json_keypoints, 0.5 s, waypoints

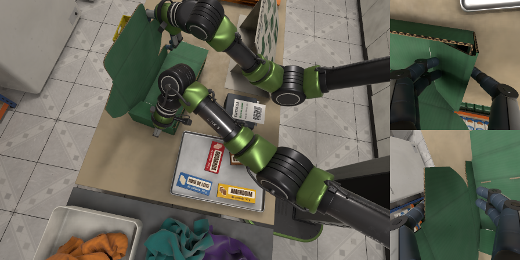R 803 -292 189, 43 -25 -87, -85 22 -48, 72, tips 0 -45 145, 12 44 146, -12 44 147. L 733 -46 62, 21 -19 -96, 11 98 -17, 47, tips 0 31 145, 12 -35 146, -12 -30 145. Base. Camera 590 201 727, 3 -34 -94, -97 -24 5
{"right": {"points": [752.0, -262.3, 293.7, 842.5, -301.7, 211.4, 764.2, -281.7, 167.2], "thumb": [0.0, -45.2, 145.4], "index": [11.5, 44.1, 146.5], "middle": [-11.5, 43.8, 146.8]}, "left": {"points": [707.8, -22.7, 176.6, 736.2, -13.3, 55.7, 728.9, -78.5, 67.3], "thumb": [0.0, 31.4, 144.5], "index": [11.5, -34.9, 146.2], "middle": [-11.5, -29.8, 145.5]}, "base": [0.0, 0.0, 0.000]}

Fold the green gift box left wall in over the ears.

{"right": {"points": [752.1, -262.2, 293.5, 842.5, -301.6, 211.1, 764.3, -281.8, 167.1], "thumb": [0.0, -45.0, 145.5], "index": [11.5, 44.4, 146.1], "middle": [-11.5, 43.7, 146.8]}, "left": {"points": [708.2, -18.4, 174.2, 735.7, -18.4, 55.1, 730.5, -64.4, 63.1], "thumb": [0.0, 25.7, 144.6], "index": [11.5, -26.1, 145.8], "middle": [-11.5, -26.9, 145.7]}, "base": [0.2, 0.0, 0.000]}
